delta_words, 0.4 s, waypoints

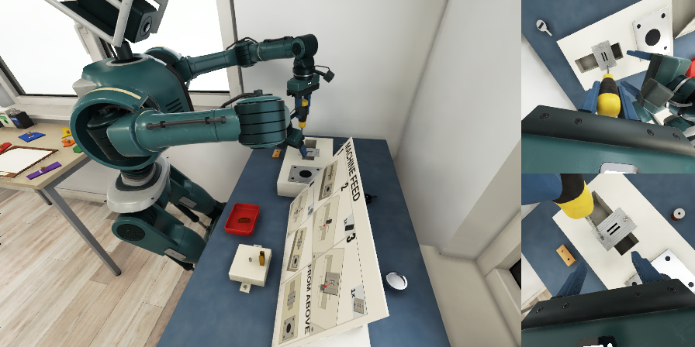R 90 477 739, 33 86 38, 75 0 -67, 80. L 122 356 786, 1 100 0, -74 1 -67, 29. Base. Camera 577, -4 62 79, 100 7 0

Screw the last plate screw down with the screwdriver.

R right 1 down 1 cw 1 L left 1 down 3 near 1 cw 57 tipleft 1 close 29 B500500500
